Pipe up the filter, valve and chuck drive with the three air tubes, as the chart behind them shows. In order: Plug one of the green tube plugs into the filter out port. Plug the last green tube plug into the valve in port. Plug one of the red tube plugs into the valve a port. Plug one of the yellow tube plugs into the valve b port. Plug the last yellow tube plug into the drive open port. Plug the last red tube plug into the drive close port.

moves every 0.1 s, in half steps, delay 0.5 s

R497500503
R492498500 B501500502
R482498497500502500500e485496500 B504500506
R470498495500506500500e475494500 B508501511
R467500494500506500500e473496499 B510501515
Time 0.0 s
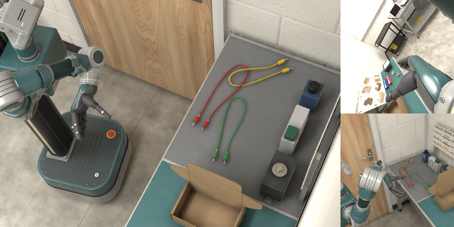C563 R403869427549521415416538461096t515488623i521606624m504606625r487607622l472604602e349817432

R469500494500506500500e472498495 B510501515
R474500495e479498495 B508501512
R482498497
hold
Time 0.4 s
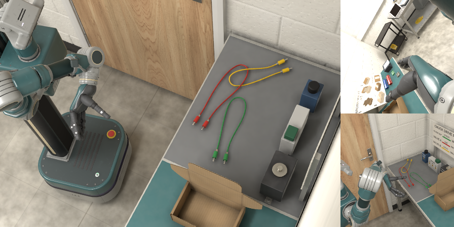C563 R402869426549521416416538461096t515488623i521606624m504606625r487607622l472604602e348817431

hold
hold
hold
hold
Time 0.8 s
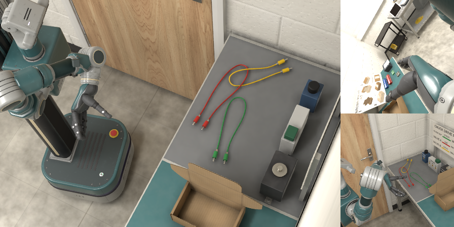C563 R403870427549522416416538460096t515488623i521606624m504606625r487607622l472604602e350816431

B502500502
B507501510
B516502523
B525503537
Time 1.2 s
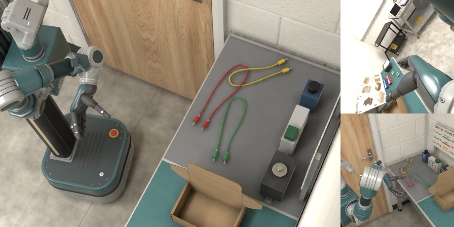C563 R402869427549521416416538461096t515488623i521606624m504606625r487607622l472604602e349816431

B535505549
B542506559
B548508568
B552509576
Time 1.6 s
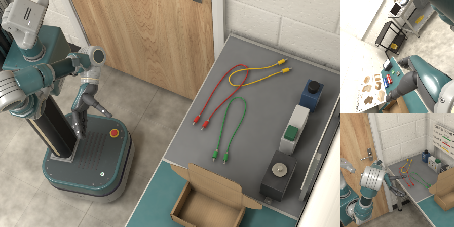C563 R405869428551521416417538459096t515488623i521606624m504606625r487607622l472604602e351816431

B556510581
B558510583
B558510583
B556510581
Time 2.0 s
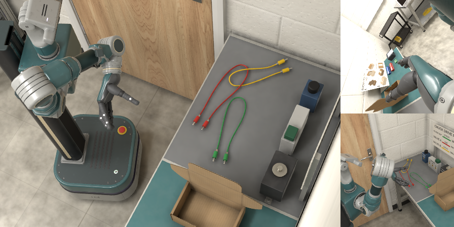C563 R430869438562521424423538448096t515488623i521606624m504606625r487607622l472604602e373816433

B554510578
B550509572
B544507564
B537505553
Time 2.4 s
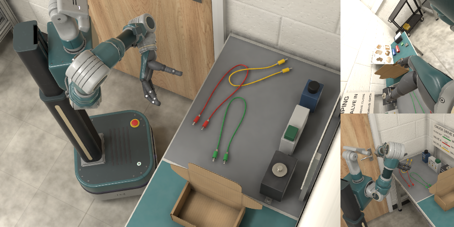C563 R466869461577522440437538432096t515488623i521606624m504606625r487607622l472604602e410816443

B529504542
B520503530
B511501517
hold
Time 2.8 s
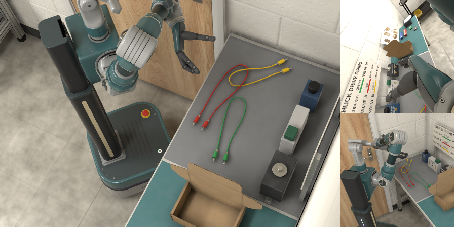C563 R494869490588522458453538420096t515488623i521606624m504606625r487607622l472604602e444816462

hold
hold
hold
hold
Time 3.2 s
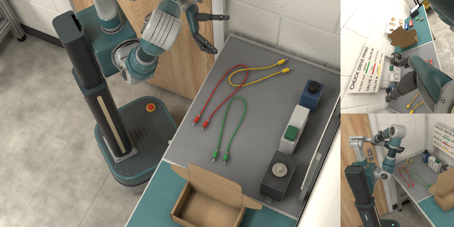C563 R506869507592522468462538416096t515488623i521606624m504606625r487607622l472604602e461816475

hold
hold
hold
hold
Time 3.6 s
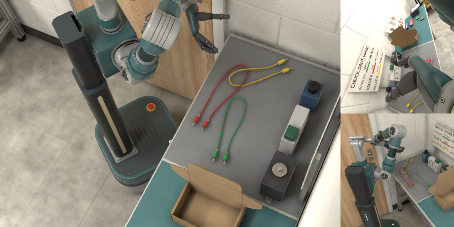C563 R505869507592521468462538416096t515488623i521606624m504606625r487607622l472604602e463816476

R498500501
Re503494503
Re507488506
R496500501e508482508
Re512480509
Re514476512
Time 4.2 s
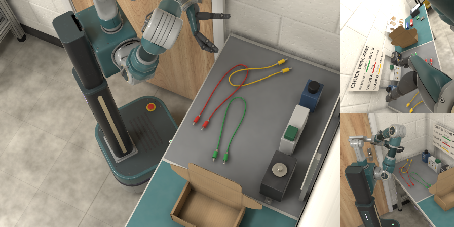C563 R506869507592521468462538416096t515488623i521606624m504606625r487607622l472604602e463816476

Re514472516
Re516468519
Re519466521
Re521464524
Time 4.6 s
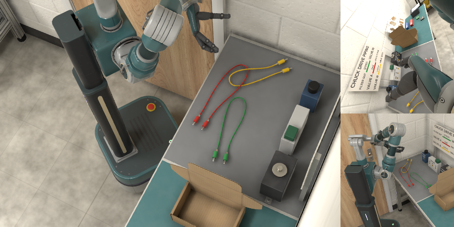C563 R506869507592521468462538416096t515488623i521606624m504606625r487607622l472604602e464814477

Re522464526
R496500499e524464527
Re526464529
Re525466531
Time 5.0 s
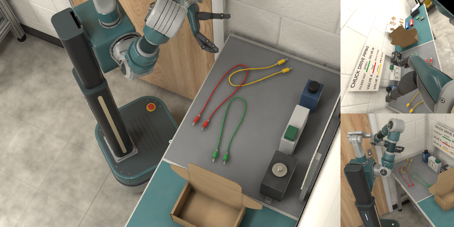C563 R506869507592521468462538415096t515488623i521606624m504606625r487607622l472604602e466808481

R496500501e525468531
R496498501e525470531
Re527470532
Re526472534
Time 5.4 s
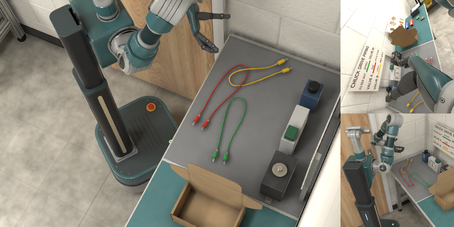C563 R506870507592521468462538415096t515488623i521606624m504606625r487607622l472604602e470801486

Re526474534
R496498501e526476534
Re524480529
Re520484526
